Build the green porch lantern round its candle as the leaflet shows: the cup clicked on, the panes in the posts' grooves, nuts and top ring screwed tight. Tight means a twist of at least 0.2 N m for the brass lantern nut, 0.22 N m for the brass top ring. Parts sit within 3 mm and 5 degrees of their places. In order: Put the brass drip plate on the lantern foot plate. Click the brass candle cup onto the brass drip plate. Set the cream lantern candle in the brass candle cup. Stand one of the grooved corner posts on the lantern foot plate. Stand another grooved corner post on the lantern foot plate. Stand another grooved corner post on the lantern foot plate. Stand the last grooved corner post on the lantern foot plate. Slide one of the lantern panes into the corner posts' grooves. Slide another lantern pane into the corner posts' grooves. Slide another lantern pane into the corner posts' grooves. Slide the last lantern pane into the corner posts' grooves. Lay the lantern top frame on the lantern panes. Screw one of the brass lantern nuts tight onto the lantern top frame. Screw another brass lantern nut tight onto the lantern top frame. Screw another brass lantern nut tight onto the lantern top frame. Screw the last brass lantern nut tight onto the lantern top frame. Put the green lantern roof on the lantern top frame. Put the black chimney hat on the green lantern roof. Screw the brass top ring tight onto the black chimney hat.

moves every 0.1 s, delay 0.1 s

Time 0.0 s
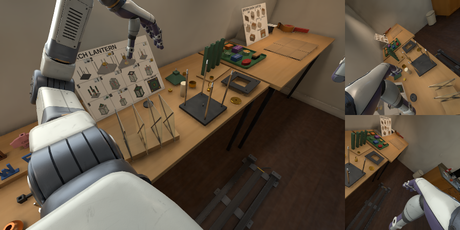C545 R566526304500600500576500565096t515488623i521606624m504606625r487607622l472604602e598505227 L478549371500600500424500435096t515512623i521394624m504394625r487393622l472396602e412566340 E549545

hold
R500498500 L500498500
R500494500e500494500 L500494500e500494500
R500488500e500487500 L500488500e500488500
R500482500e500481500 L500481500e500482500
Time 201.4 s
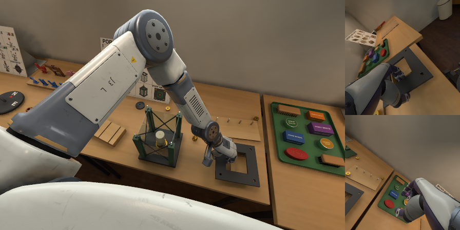C555 R620587296500600500526500597022t515521624i515573625m506543574r490540566l479540559e634549192 L551659304499600500402499519036t515479624i524428625m506428625r490460558l479460552e484544325 E514555

Lt502473493i498515497l500499499
L499496500t502474493m499515495r499499499
L494479503500500499500i499514497m499514495r499499499
L487459507t503475493
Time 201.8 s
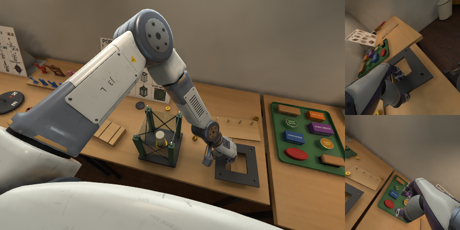C555 R620587296500600500526500597022t515521624i515573625m506543574r490540566l479540559e634549192 L551659303499600500402499519036t514480624i523428626m506428625r490459557l478458551e484543325 E514555

L481448511i499513497m500513496r500498499
L477448512500501500500t503476494
L472450514
L467454515500501499500
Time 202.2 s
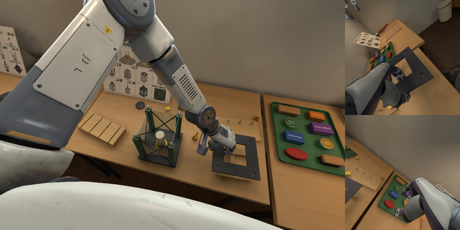C555 R620587296500600500526500597022t515521624i515573625m506543574r490540566l479540559e634549192 L544640307500600500402500519036t515479624i524428626m506428626r490457556l478458551e474526326 E514555

L463459517
L459462518499501500500e439478499
L456464519e430487498
L454467520500501500500e421500497
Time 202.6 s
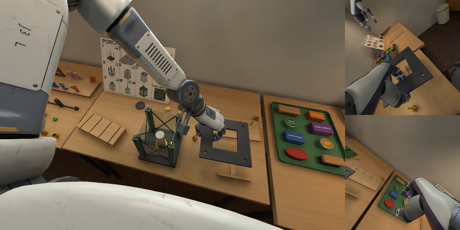C555 R620587296500600500526500597022t515521624i515573625m506543574r490540566l479540559e634549192 L527621315501600500402501521036t515480624i524428626m506428626r490457556l478458551e445511325 E514555

L453471519t502475493e418511493
L450474519500501500500e416522488
L447479517e418533483
L445483515e421539476
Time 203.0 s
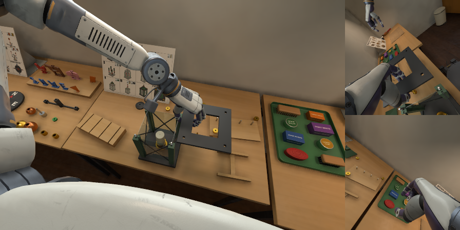C555 R620587296500600500526500597022t515521624i515573625m506543574r490540566l479540559e634549192 L507609323501600501402501522036t515480624i524428626m506428626r490457556l478458551e410519321 E514555

L444490511499501500500t502474493i498514496m499514495e430543471
L443497509e438544466
L443507506
L447516503
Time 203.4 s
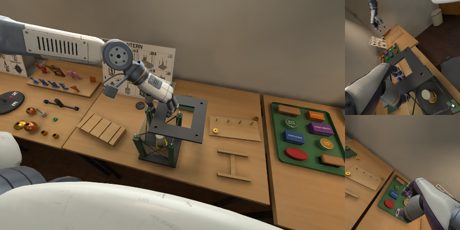C555 R620587296500600500526500597022t515521624i515573625m506543574r490540566l479540559e634549192 L484605327502600501403502522036t515480624i523428625m506428626r490457556l478458551e384536307 E514555

L462523501500501500500t502472492i499515496m500514495
L479524500
L492517500
Lt503472492
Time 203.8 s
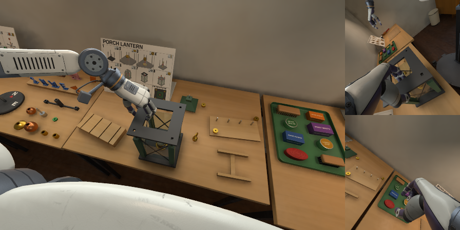C555 R620587296500600500526500597022t515521624i515573625m506543574r490540566l479540559e634549192 L471613328502600501403502523036t514479624i524429625m506428626r490457556l478458551e378542301 E514555

hold
hold
hold
L501501499500500499500t503473493i498514497
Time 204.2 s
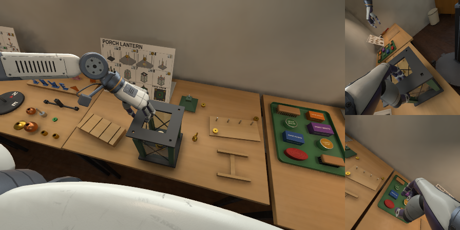C555 R620587296500600500526500597022t515521624i515573625m506543574r490540566l479540559e634549192 L470615328501600501403501523036t514480624i524429625m506428626r490457556l478458551e378542300 E514555

L501503498499499498500
L501502498499499498500
hold
Lt503475493m500513495
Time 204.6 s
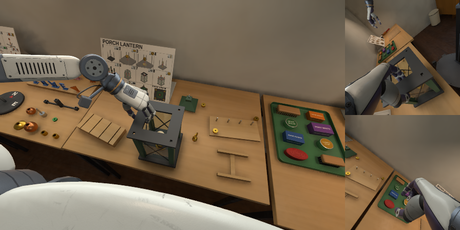C555 R620587296500600500526500597022t515521624i515573625m506543574r490540566l479540559e634549192 L470616327503600500403503522036t514480624i524428626m506428626r490457556l478458551e377543300 E514555

hold
hold
hold
hold
L500501500500501500500
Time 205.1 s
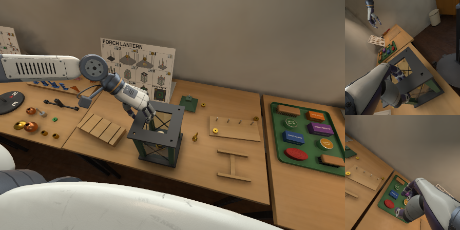C555 R620587296500600500526500597022t515521624i515573625m506543574r490540566l479540559e634549192 L470616327503600500403503522036t515480624i524429626m507428625r490457556l478458551e377543300 E514555

L500502500
L500503500
L500503500
L500503500
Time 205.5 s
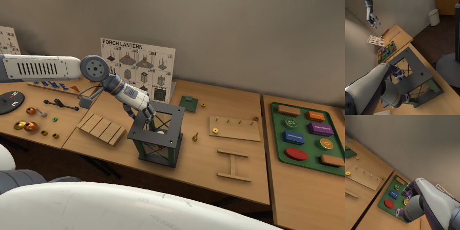C555 R620587296500600500526500597022t515521624i515573625m506543574r490540566l479540559e634549192 L470617327503600500403503523036t515480624i524429626m507428625r490457556l478458551e378543301 E514555

L500503500
L500504500
L500505499
L499506499
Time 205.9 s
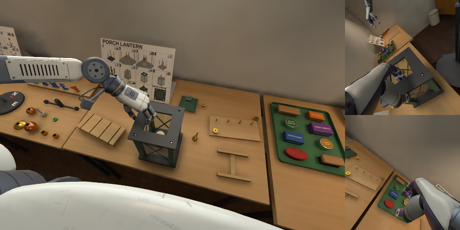C555 R620587296500600500526500597022t515521624i515573625m506543574r490540566l479540559e634549192 L470618327503600500403503523036t515480624i524429626m507428625r490457556l478458551e378544301 E514555

L499506499
L500506500
L500506500
L499505499
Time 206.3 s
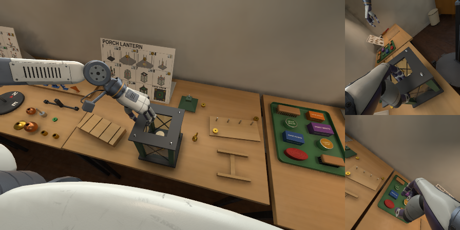C555 R620587296500600500526500597022t515521624i515573625m506543574r490540566l479540559e634549192 L470621327503600500403503523036t515480624i524428626m507428625r490457556l478458551e378544301 E514555

L499504499
L499503500
L499502500
hold
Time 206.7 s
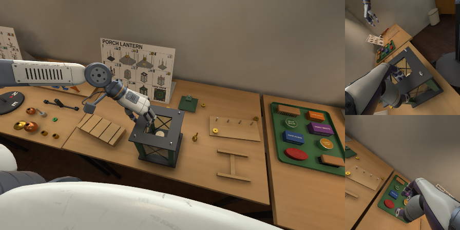C555 R620588296500600500526500597022t515521624i515573625m506543574r490540566l479540559e634549192 L470622327503600500403503523036t515479624i524428626m507428625r490457556l478458551e378545302 E514555

hold
Lt501487498i499507499m499507498
Lt500501500i500501500m500501500
Lt500502500i500498500m500498500
Lt500504500i500496500m500496500
Lt500509500i500490500m500490500r500501502l500501501
L500500500t501511500i500487499m500487499r500500504l501503503
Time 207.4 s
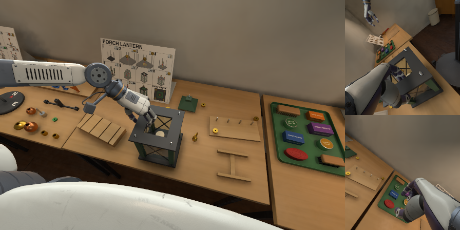C555 R620587296500600500526500597022t515521624i515573625m506543574r490540566l479540559e634549192 L470622327503600500403503523043t514483624i524425626m507424626r490457556l478458551e378545302 E514555

Lt501508500i500491499m500491499r500501504l500501504
Lm500497500r500503504l500501503
Lr500503504l500499504
Li500501500r500501504l501501505
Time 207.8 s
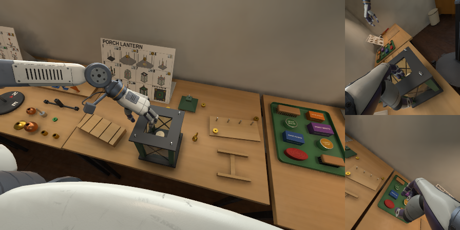C555 R620587296500600500526500597022t515521624i515573625m506543574r490540566l479540559e634549192 L470622327503600500403503523063t515492624i524414625m507414625r490459561l478460555e378545302 E514555

L500497500r500500504
L500490500t500499500r500500502
L500481500r500500502
L500474500
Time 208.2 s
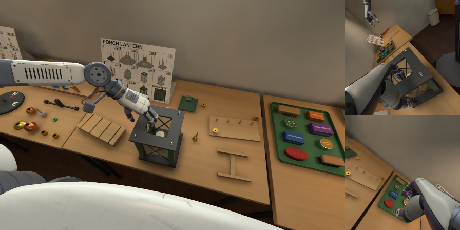C555 R620587296500600500526500597022t515521624i515573625m506543574r490540566l479540559e634549192 L470621327503600500403503523063t515492624i524415625m507415626r490460565l479461559e378545301 E514555

L511474501500496500500t500495500i500506500m500505500
L531481505500490500500t500495500e515484517
L548488508500485501500t500495500i500505500m500505499e531476532
L555491509500483501500t500496500i500505500m500506499e539474536
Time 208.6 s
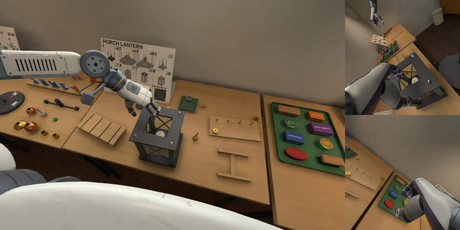C555 R620587296500600500526500597022t515521624i515573625m506543574r490540566l479540559e634549192 L476611328503600500402503517055t515489624i524419625m507418626r490460566l479461559e380541303 E514555

L556493510500482500500t500496500m500505500e543481535
L555497511500482500500t500496500e547483534
L552504513500482500500m500501500e553484532
L552510514500482500500t500490499i500505500m500505499r500500498l500500498
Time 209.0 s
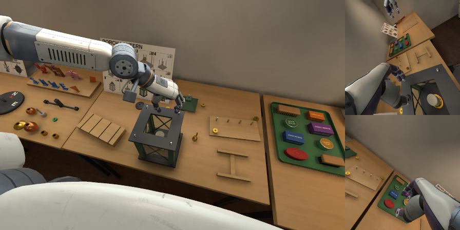C555 R620587296500600500526500597022t515521624i515573625m506543574r490540566l479540559e634549192 L501609333501600500401501489044t516483624i524424625m507424625r490460566l479461559e403530321 E514555

L552516515500482500500t500497500i500502500m500502500r500500499l500499500
L551522514501482500500t500491499i500505500m500504499r500500498l500500499
L548527512501482500500t499504500i500498500m500498500r500500501l500500501
L545532510501482499500
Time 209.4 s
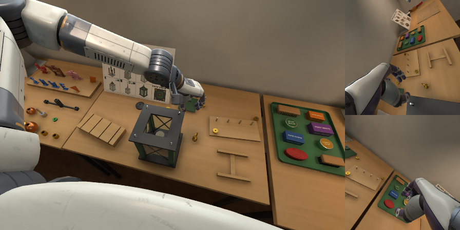C555 R620588296500600500526500597022t515521624i515573625m506543574r490540566l479540559e634549192 L519615338500600500405500468035t516478624i524427625m507427625r490460565l479461559e420532329 E514555

L542535508501482499500m500497501
Re500500501 L540539506500481500500e547541508
L538541504500482500500e548541503
L536545503501482500500e547544499
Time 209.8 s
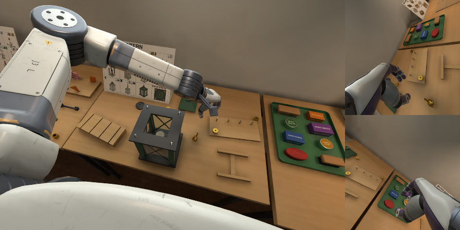C555 R620587296500600500526500597022t515521624i515573625m506543574r490540566l479540559e634549192 L539630341500600500419500442042t515481624i524425625m507425625r490460566l478461559e445551335 E514555

L530547503501482500500e540543495
L524550502500482500500e537543491
L517547501500484500500
L509542500501487501500
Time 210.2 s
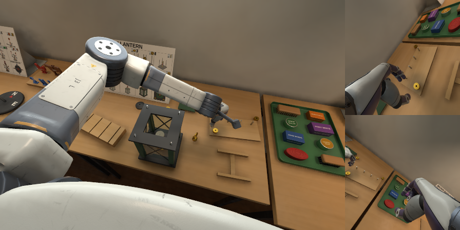C555 R620587296500600500526500597022t515521624i515573625m506543574r490540566l479540559e634549192 L550647342500600500433500426042t515482624i524425625m507425625r490460566l478461559e458564333 E514555

L503530500501492501500
L500515500
hold
hold
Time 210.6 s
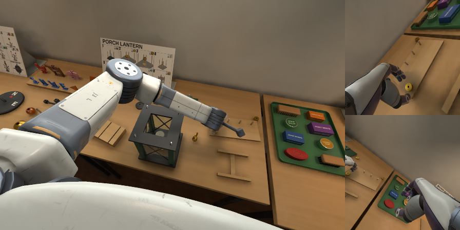C555 R620587296500600500526500597022t515521624i515573625m506543574r490540566l479540559e634549192 L553659342499600500443499418042t515482624i524425625m507425625r490460566l478461559e464574329 E514555

L500505501
L501510502
L501516501
L500519500e504511495
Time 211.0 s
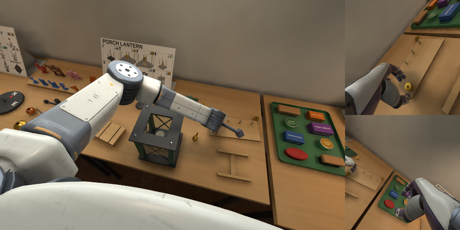C555 R620587296500600500526500597022t515521624i515573625m506543574r490540566l479540559e634549192 L553662342499600500443500418042t515482624i524425625m507425625r490460566l478461559e464577328 E514555

L500515500e504508496
L500509500e502504498
hold
hold
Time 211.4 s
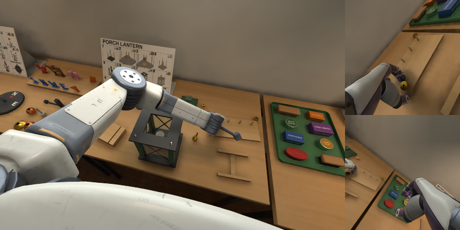C555 R620587296500600500526500597022t515521624i515573625m506543574r490540566l479540559e634549192 L553667342500600500443500418042t515482624i524425625m507425625r490460566l478461559e466579327 E514555

L499501500500499500500
Lt500495500i500504500m500505500
hold
Li500504500m500505500
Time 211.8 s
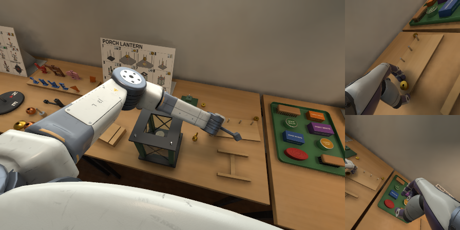C555 R620587296500600500526500597022t515521624i515573625m506543574r490540566l479540559e634549192 L553667342500600500443500418038t515480624i524427625m507427625r490460566l478461559e465579327 E514555

L500501500t500497500i500504500m500505500
Lt500497500i500505500m500505500
Lm500505500
Lt500497500i500505500m500505500
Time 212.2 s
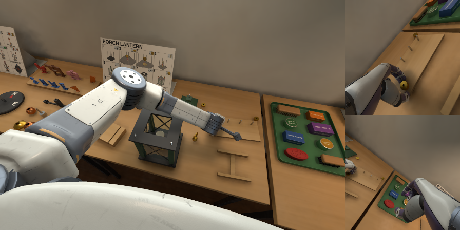C555 R620587296500600500526500597022t515521624i515573625m506543574r490540566l479540559e634549192 L553667342500600500443500418029t515475624i524430625m507433625r490460566l478461559e465579327 E514555

Lt500497500i500505500m500505500
Lt500497500i500505500m500505500
Lt500502501i500506500m500505500
Li500506500m500500499
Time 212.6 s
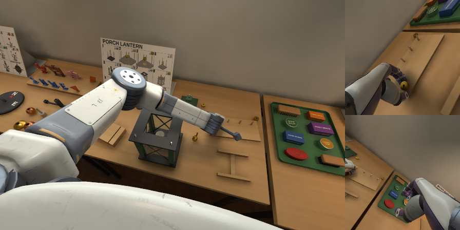C555 R620587296500600500526500597022t515521624i515573625m506543574r490540566l479540559e634549192 L553667342500600500443500418022t515473624i524434626m507437626r490460566l478461559e466579327 E514555

Li500506500
L500501500i500507500
L500497499t500494499i499503499m500501500
L500492499t501488497i499504498m500504499r500500499l500500499
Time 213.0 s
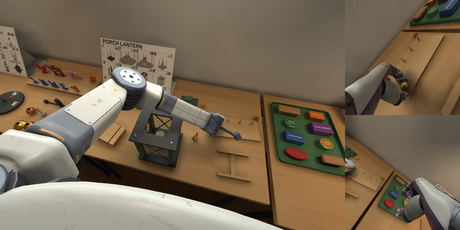C555 R620587296500600500526500597022t515521624i515573625m506543574r490540566l479540559e634549192 L553667342500600501443500418023t515476625i524439626m507438625r490460566l478461559e466579327 E514555

L500483500t502483496i498505497m499507498r500500497l501500497
L500479500t502490498i499505498m500503499
L500485500t501490498i499507498m500504499r500500497
Lr500500497l501499498
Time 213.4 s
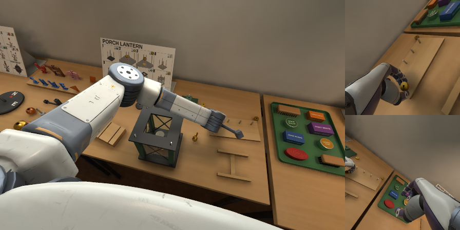C555 R620587296500600500526500597022t515521624i515573625m506543574r490540566l479540559e634549192 L553660342500600500443500418019t515473624i524439626m506439625r490460563l479461557e464575329 E514555

Ll501500498
Lr500500497l500500498
Lm499504498r500500497l500500498
L494490498e494490504
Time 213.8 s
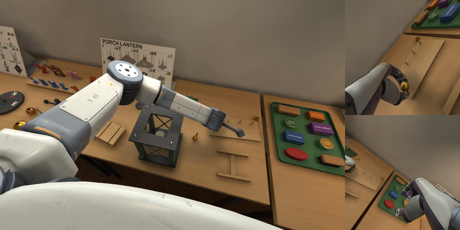C555 R620587296500600500526500597022t515521624i515573625m506543574r490540566l479540559e634549192 L553660342500600500443500418019t514473624i524439626m507439625r490460560l479460554e464575329 E514555

L483472494t502489497r500499498l500499498e483479509
L474457491e471471512
L470452489e467468511
L468452490t502488497i498508497m500505498r499499499l500499499e465466509
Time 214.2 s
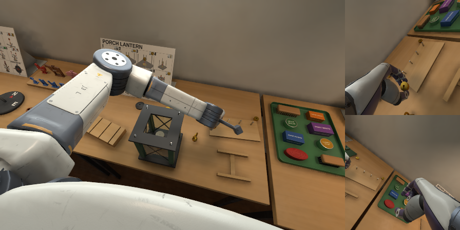C555 R620587296500600500526500597022t515521624i515573625m506543574r490540566l479540559e634548192 L544645339500600501443500418018t514472624i524439626m506440624r490459558l479459552e454565333 E514555

L467453492t502487497i498509497e464465506
L465455494t502486496l500499499e460468503
L461456496499499500500m500505498r500499499e457469500
L457458498e453470495
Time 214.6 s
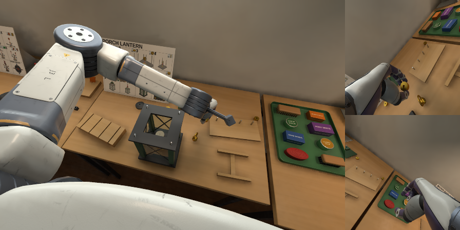C555 R620587296500600500526500597022t515521624i515573625m506543574r490540566l479540559e634548192 L531628336500600501443501418017t514472624i524439626m506440624r490459557l478458551e442554335 E514555

L456459500r500498499e452470491
L456466500e452475487
L456470501e452479483
L465484501
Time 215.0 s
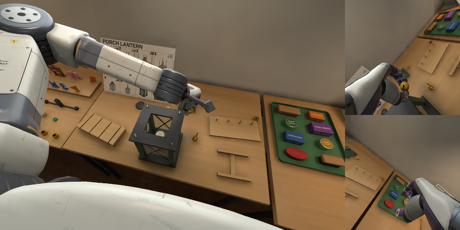C555 R620587296500600500526500597022t515521624i515573625m506543574r490540566l479540559e634548192 L514613336500600500444501417017t514472624i524439626m506440624r490457556l478458551e423543331 E514555

L479501501
L491512500
hold
L500502501
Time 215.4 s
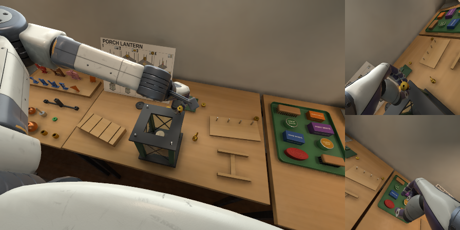C555 R620587296500600500526500597022t515521624i515573625m506543574r490540566l479540559e634549192 L506613336500600500444500417017t514472624i524439626m506440624r490457556l478458551e412542327 E514555

hold
hold
hold
hold
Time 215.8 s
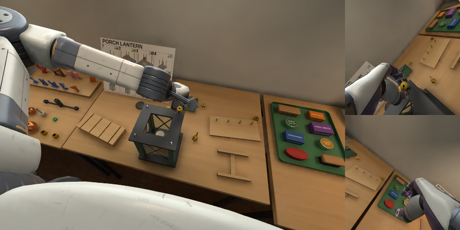C555 R620587296500600500526500597022t515521624i515573625m506543574r490540566l479540559e634549192 L506613336500600500444500417017t514472624i524439626m506440624r490457556l478458551e412542327 E514555

L502500500
L502501500
L501503500
L500504500
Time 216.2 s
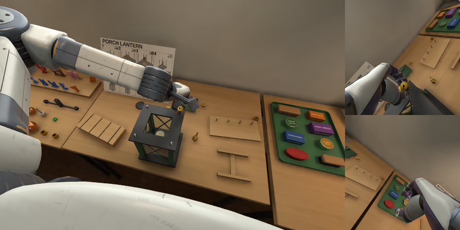C555 R620587296500600500526500597022t515521624i515573625m506543574r490540566l479540559e634549192 L506614336500600500444500417017t514472624i524439626m506440624r490457556l478458551e412543328 E514555

L499504500
L500503500
L500504500
L500505499
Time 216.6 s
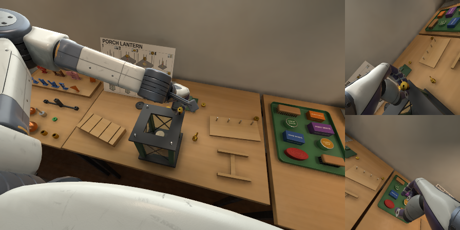C555 R620587296500600500526500597022t515521624i515573625m506543574r490540566l479540559e634549192 L506615336500600500444500417017t514472624i524439626m506440624r490457556l478458551e412543328 E514555

L500505500
L500504500
L500503500
hold
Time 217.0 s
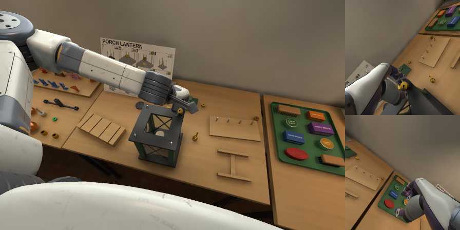C555 R620587296500600500526500597022t515521624i515573625m506543574r490540566l479540559e634549192 L506617336500600500444500417017t515472624i524439626m506441624r490457556l478458551e412545328 E514555

Lt502489497
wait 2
L500501500500520500500t501494499i499504499m500502499e488493494
L500501499500539501500t500499500i500499500m500499500
L499501499500542500500t500499500e487480491
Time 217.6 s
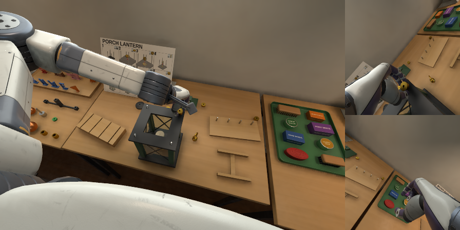C555 R620587296500600500526500597022t515521624i515573625m506543574r490540566l479540559e634549192 L506617336500600500436500423018t515473624i524439626m506441624r490457556l478458551e411544327 E514555

L500501499499537500500t499500500
L500501499499534500500m500501500e504471497
L501500499499531499500
L500500500500527499500i500503500e501496500
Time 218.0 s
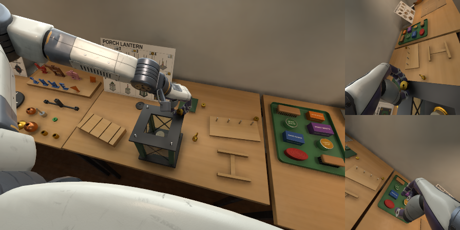C555 R620587296500600500526500597022t515521624i515573625m506543574r490540566l479540559e634549192 L506618336499600500404499473020t514473624i525436626m505439624r490457556l478458551e409532324 E514555

L500500499500526500500t500499500e494523502
L499500499500528500500i500503499e490539502
L499500499500534500500i499503499m500502500e495549503
L499500500500539500500
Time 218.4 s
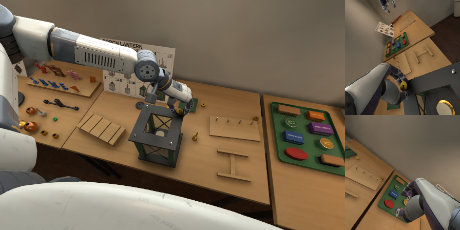C555 R620587296500600500526500597022t515521624i515573625m506543574r490540566l479540559e634549192 L506617336499600500400499506020t514473624i525437626m506439624r490457556l478458551e407540325 E514555

L499500499499544500500i499504499m500502499
L499500499500548500500
L499500499500551500500i499505499e538513514
L499500500500551500500t500502500i499503499m501500499
